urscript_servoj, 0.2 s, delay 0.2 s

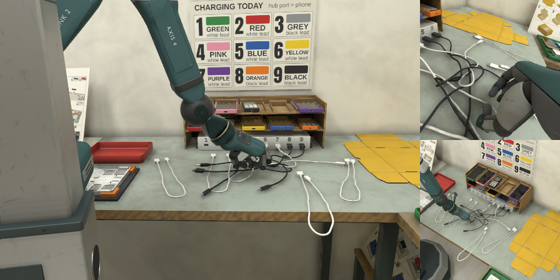R joints 81 30 131 -25 38, 174 -489 840, 40 -15 -90, -35 -94 0, 8, tips 17 31 107, 18 63 108, 6 44 74. Torso joints 585. Base. Camera -654 -263 1178, 95 -14 -29, -15 -99 -3
servoj([1.4073, 0.5196, 2.2895, -0.4337, 0.6677])
rq_move(235)
set_thumb([0.017, 0.031, 0.107])
set_index([0.018, 0.063, 0.108])
set_middle([0.006, 0.044, 0.074])
set_torso([0.585])
set_base([0.000, 0.000, 0.0000])

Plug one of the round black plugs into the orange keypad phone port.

servoj([1.4028, 0.6102, 2.2493, -0.4929, 0.6996])
rq_move(247)
set_thumb([0.019, 0.034, 0.104])
set_index([0.019, 0.057, 0.106])
set_middle([0.006, 0.043, 0.073])
set_base([0.000, 0.000, 0.0001])
